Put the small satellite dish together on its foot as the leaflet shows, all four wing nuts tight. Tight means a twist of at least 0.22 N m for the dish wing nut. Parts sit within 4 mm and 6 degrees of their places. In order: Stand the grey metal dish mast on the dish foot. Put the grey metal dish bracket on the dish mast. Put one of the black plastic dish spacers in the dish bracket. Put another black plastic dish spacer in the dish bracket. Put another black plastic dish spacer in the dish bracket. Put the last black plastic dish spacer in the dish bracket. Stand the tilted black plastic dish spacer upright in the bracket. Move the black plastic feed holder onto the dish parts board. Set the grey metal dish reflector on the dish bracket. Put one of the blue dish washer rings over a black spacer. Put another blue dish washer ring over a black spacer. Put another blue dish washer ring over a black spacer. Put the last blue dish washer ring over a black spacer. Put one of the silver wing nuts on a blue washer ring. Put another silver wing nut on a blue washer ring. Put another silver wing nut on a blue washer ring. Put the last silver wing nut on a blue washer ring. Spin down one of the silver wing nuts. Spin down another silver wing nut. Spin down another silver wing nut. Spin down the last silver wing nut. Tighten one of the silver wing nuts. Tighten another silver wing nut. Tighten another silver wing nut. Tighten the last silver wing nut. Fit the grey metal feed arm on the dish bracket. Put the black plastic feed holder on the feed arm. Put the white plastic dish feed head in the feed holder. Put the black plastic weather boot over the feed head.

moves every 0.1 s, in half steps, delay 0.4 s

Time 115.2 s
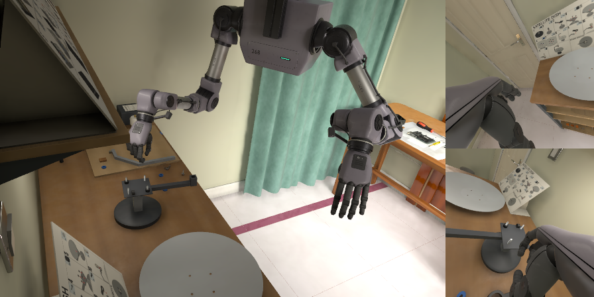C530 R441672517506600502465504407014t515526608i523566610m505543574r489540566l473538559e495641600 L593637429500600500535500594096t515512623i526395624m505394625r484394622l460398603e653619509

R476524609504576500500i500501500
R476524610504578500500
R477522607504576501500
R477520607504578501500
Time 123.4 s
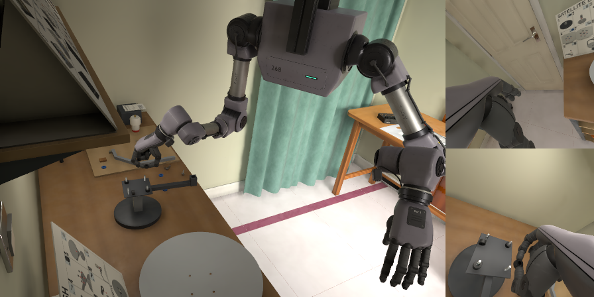C530 R447669498500600500400500504004t515532608i522557610m505544565r488542558l472540553e524642557 L604637379500600500536500593096t515512623i526395624m505394625r484394622l460398603e665619458

hold
R497512501
R494524504
R493526506
R494522504
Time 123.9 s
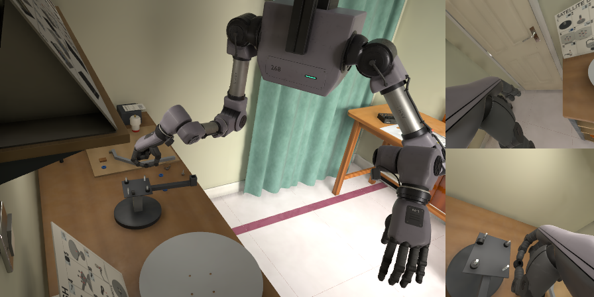C530 R447669498500600500400500504004t515532608i522557610m505544565r488542558l472540553e523642557 L604638379500600500535500593096t515512623i526395624m505394625r484394622l460398603e665619459

hold
R497504501
hold
R500500500
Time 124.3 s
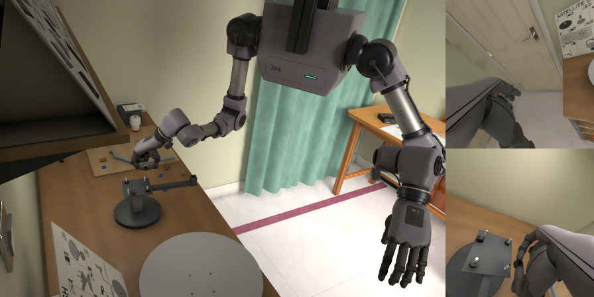C530 R446673499500600500400500504004t515532608i522557610m505544565r488542558l472540553e523642559 L604638379500600500535500593096t515512623i526395624m505394625r484394622l460398603e665619458

hold
R500502496
R498504493
R499504491
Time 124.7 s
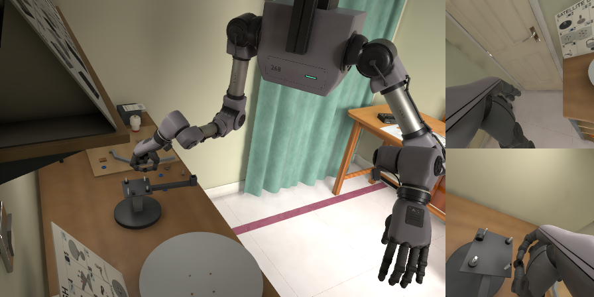C530 R445675499500600500400500504004t515532608i522557610m505544565r488542558l472540553e522642560 L604638379500600500535500593096t515512623i526395624m505394625r484394622l460398603e665619458

R501506492
R502506494
R501506496
R498506499
